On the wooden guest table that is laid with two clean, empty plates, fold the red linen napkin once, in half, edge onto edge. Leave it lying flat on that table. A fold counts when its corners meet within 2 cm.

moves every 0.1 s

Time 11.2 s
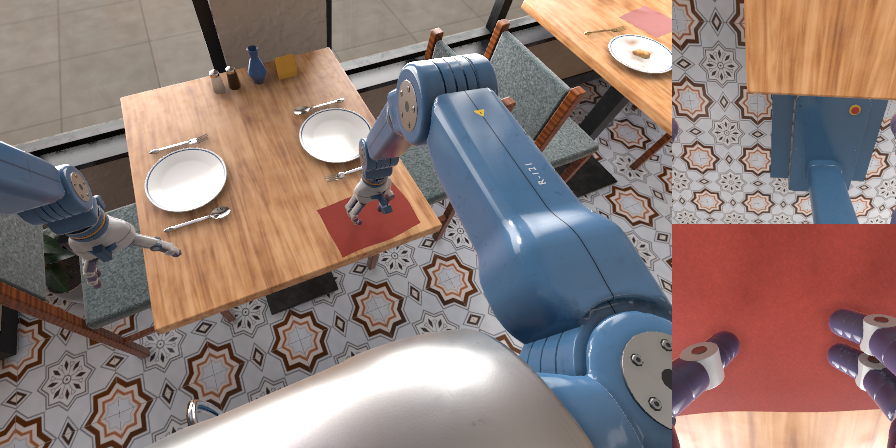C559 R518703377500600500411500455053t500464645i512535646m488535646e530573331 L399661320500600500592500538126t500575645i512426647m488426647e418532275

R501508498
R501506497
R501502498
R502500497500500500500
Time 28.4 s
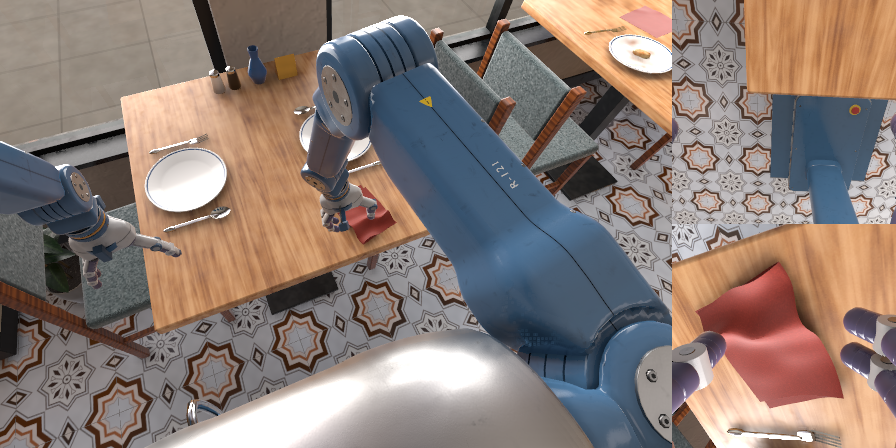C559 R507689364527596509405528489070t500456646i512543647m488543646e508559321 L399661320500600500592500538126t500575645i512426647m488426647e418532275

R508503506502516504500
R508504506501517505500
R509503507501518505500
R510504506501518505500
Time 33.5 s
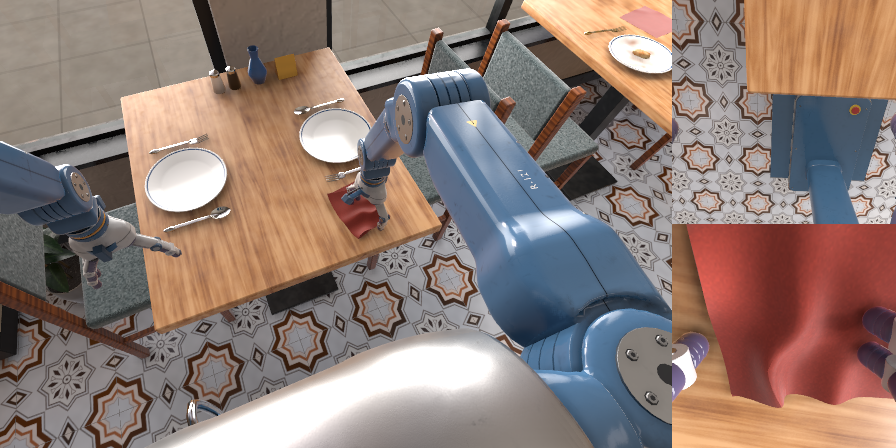C559 R518705379500600500439500579092t500445646i512555647m488553646e530578331 L399661320500600500592500538126t500575645i512426647m488426647e418532275

R501489498m500500501
R499482501i500499500m500502500
R498475503
R497468504
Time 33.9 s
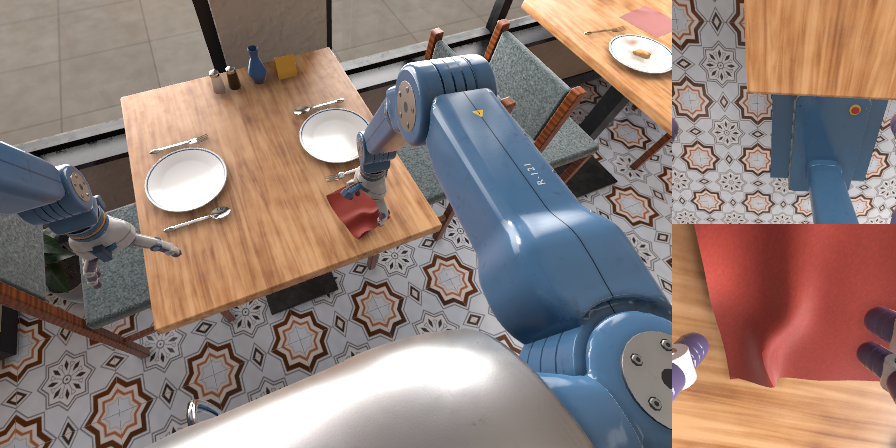C559 R517699380500600500439500579092t500445646i512555647m488554647e530572331 L399661320500600500592500538126t500575645i512426647m488426647e418532275

R496465505
R496465505
R497467505
R498472503
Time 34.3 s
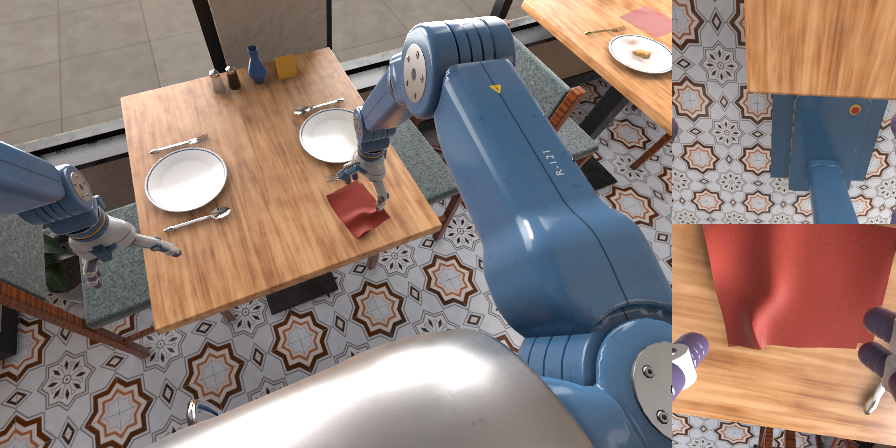C559 R515685383500600500439500579093t500445646i512555647m488554646e530561330 L399661320500600500592500538126t500575645i512426647m488426647e418532275

R499481502
R500491500
hold
hold
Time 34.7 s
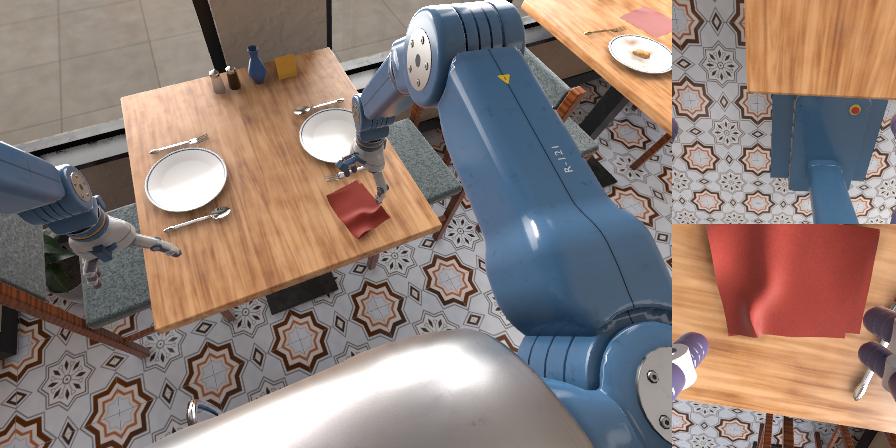C559 R514680384500600499439500579093t500445646i512555647m488554646e530558330 L399661320500600500592500538126t500575645i512426647m488426647e418532275

R502501496501500500500t500506500i500494500m500494500
R503502495502500501500t500512500i500488500m500488500
R503503495502501502500i500488500m500487500
R503504495503501502500t500508500i500488500m500488500
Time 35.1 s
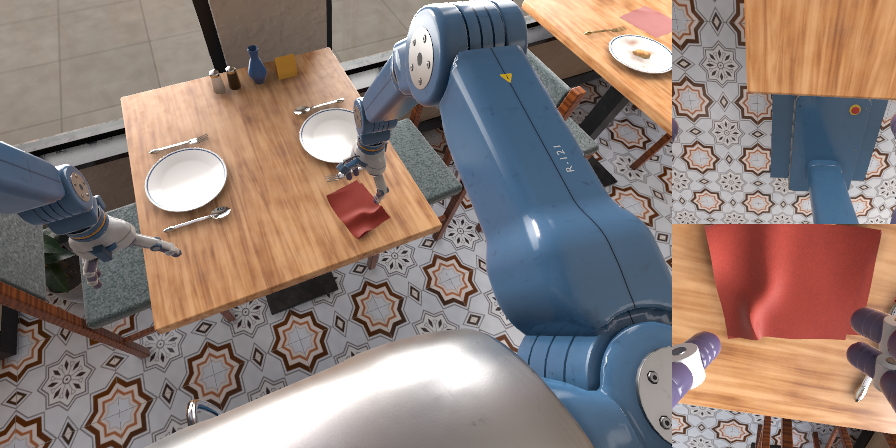C559 R514681383499600501439498579074t500454646i512545647m488545646e531558330 L399661320500600500592500538126t500575645i512426647m488426647e418532275

R504506494503500502500t500504500i500488500m500488500
R504506494503500502500t500504500i500488500m500488500
R504507493503501502500t500505500i500488500m500488500
R504507492504501502500t500511500i500488500m500488500
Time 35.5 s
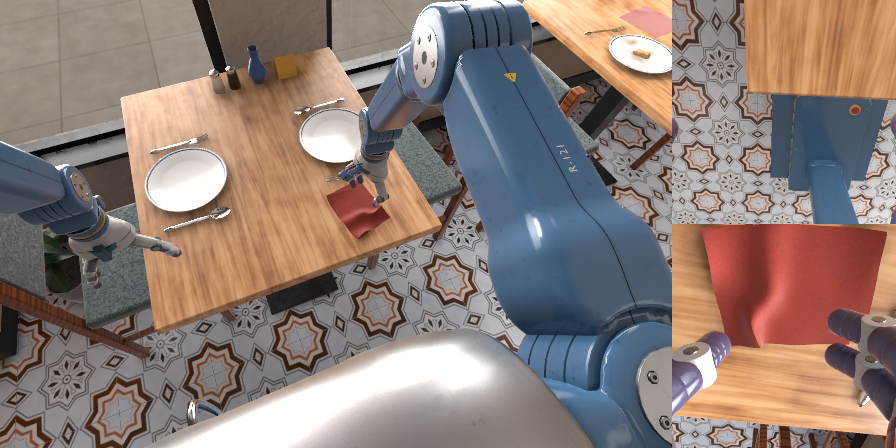C559 R515685381495600505440493580055t500459646i512532647m488531647e532558330 L399661320500600500592500538126t500575645i512426647m488426647e418532275

R504508492504501503500t500512500i500488500m500488500
R504508492504501503500t500512500i500488500m500488500
R504509492504500503500t500513500i500488500m500488500
R503509492504500502500t500513500i500489500m500489500
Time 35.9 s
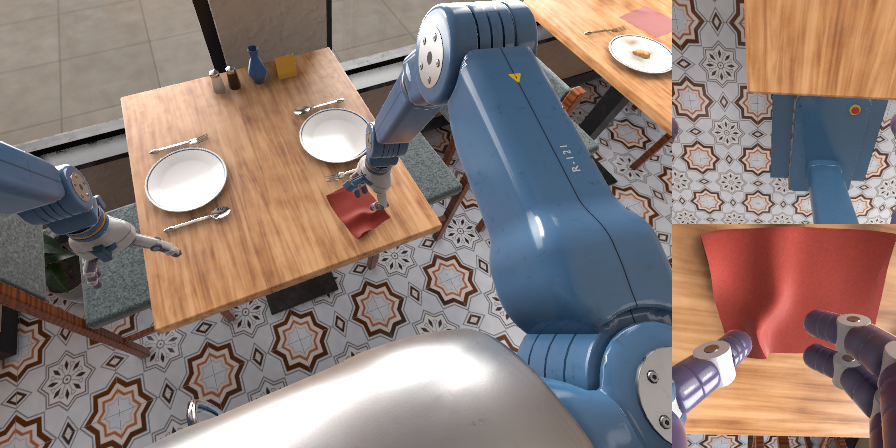C559 R516689379491599511441486579027t500473646i512518647m488518647e534558331 L399661320500600500592500538126t500575645i512426647m488426647e418532275

R503509493504501502500t500513500i500494500m500495500
R503509493504501503500t500504499i500498499
R503509492503500503500t500506497i500493498m500494498
R503509492503500502500t500505500i500498500m500498500
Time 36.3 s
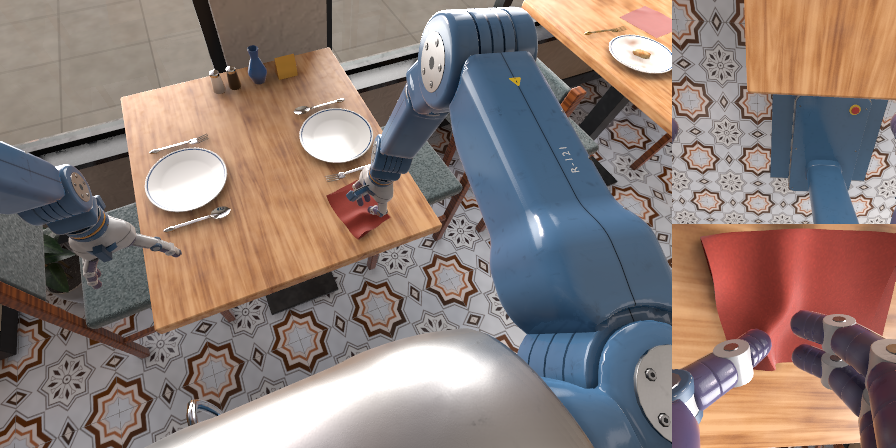C559 R517693377488598516442480579011t500484645i512511646m488512646e535560331 L399661320500600500592500538126t500575645i512426647m488426647e418532275

R503509490502500502500t500507498i500495498m500495498
R503510488502501502500t500513495i500492496m500492496
R503509488502501502500t500501501i500501501m500501501
R503508487502500503500t500501500i500499500m500499500
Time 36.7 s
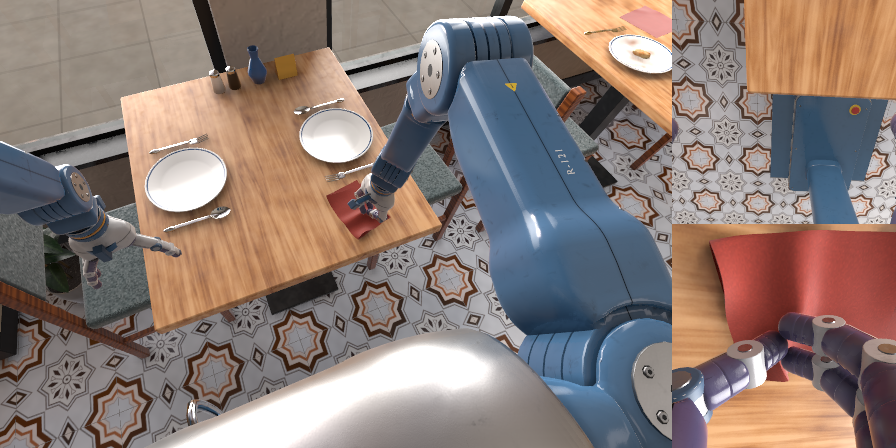C559 R517696375488598518443478579000t500494642i512505644m488505644e535563332 L399661320500600500592500538126t500575645i512426647m488426647e418532275

R503507486t500504498i500496499m500496499
R504507485t500497501i500503501m500503501
R504506484
R504506484502500501500t500495503
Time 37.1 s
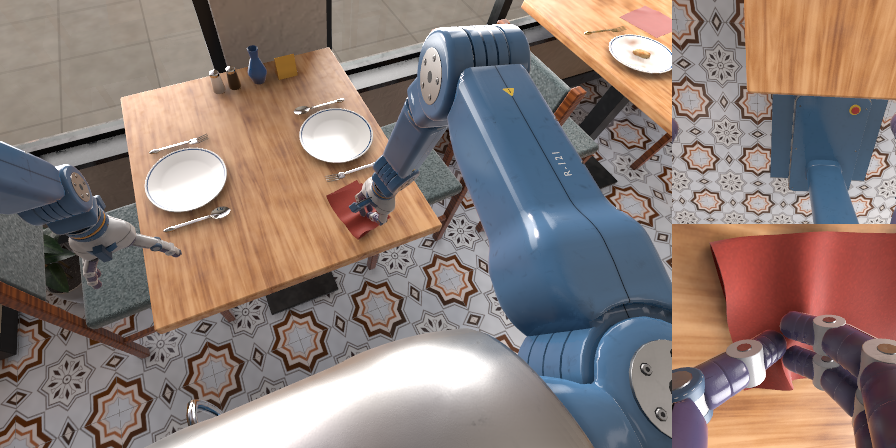C559 R518699374486597518443477579000t500491644i512507645m488508646e535565332 L399661320500600500592500538126t500575645i512426647m488426647e418532275

R503507485
R503510485t500499501
R503511484501500501500
R503510485
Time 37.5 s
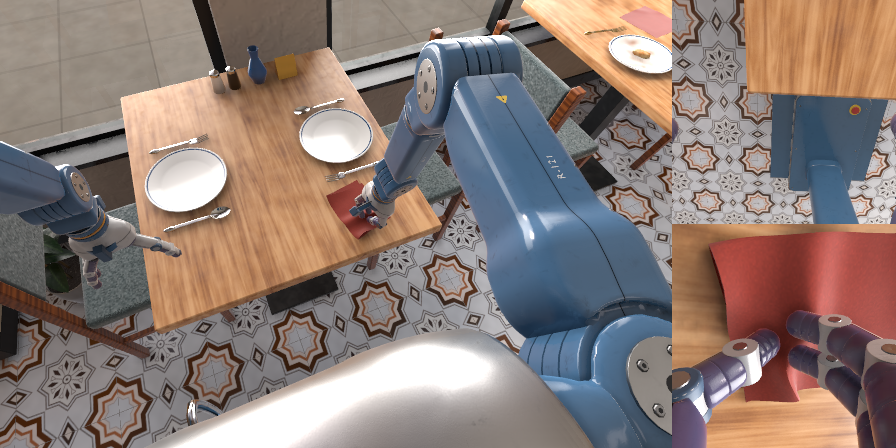C559 R518702374485597519443476579004t500489645i512510646m488510646e535569332 L399661320500600500592500538126t500575645i512426647m488426647e418532275

R503507485
R503504485
hold
hold
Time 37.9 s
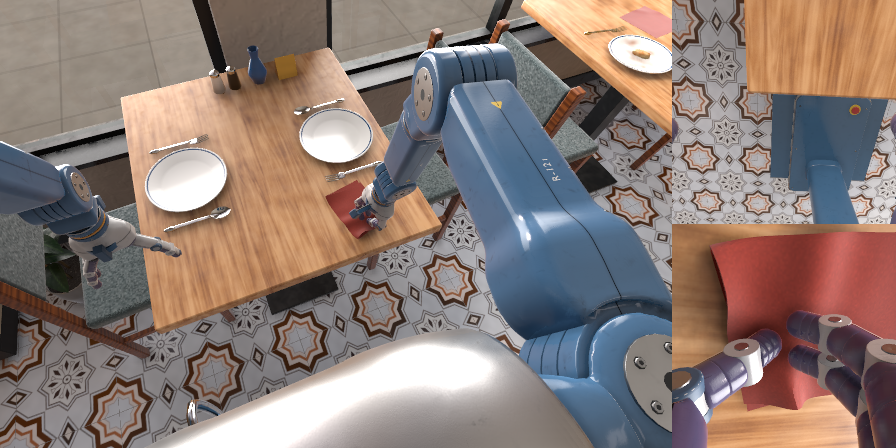C559 R518705374485597519443476579003t500490645i512510646m488510646e535571332 L399661320500600500592500538126t500575645i512426647m488426647e418532275

R503501486
Rt500498501
hold
Rt500497501
Rt500491501i500507500m500507500
R503501486500500500500t500476500i500519500m500518500
R503501486500500499500t500471500i500519500m500519500
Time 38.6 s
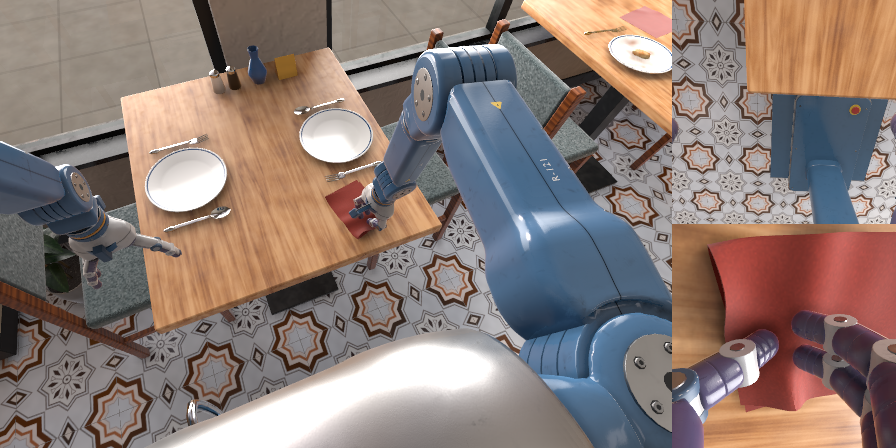C559 R517705375485597519443476579013t500486644i512516646m488516646e535571332 L399661320500600500592500538126t500575645i512426647m488426647e418532275

Rt500471500
Rt500476500
Rt500481501
hold
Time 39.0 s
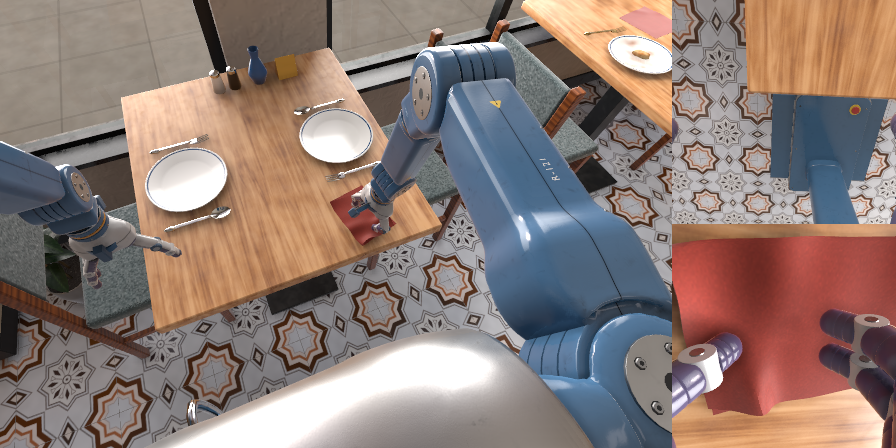C559 R517704375486597519443477579047t500465643i512529646m488529646e534570332 L400661320500600500592500538126t500575645i512426647m488426647e418532276

Rt500488502
Rt500490503
R504505488
Rt500492504
